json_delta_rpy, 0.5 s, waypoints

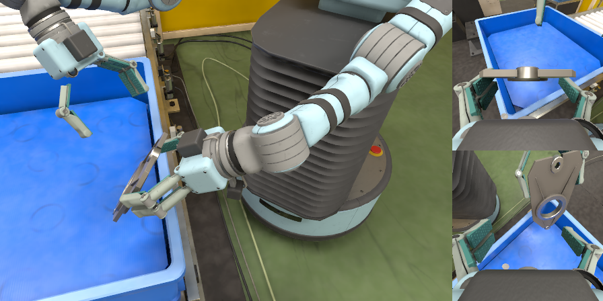R 522 -251 641, -1 56 -83, 100 3 1, 120. L 577 -144 599, 27 -81 -51, -95 -32 0, 111. Camera 799 131 1011, -59 -34 -73, -51 86 1

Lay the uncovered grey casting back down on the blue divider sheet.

{"right": {"position": {"x": -0.5, "y": 0.6, "z": 0.5}, "rotation": {"roll": 0.0, "pitch": -0.1, "yaw": 0.0}}, "left": {"position": {"x": 0.8, "y": -0.2, "z": 4.5}, "rotation": {"roll": -0.1, "pitch": -0.1, "yaw": -0.3}, "grip": 0.70}}
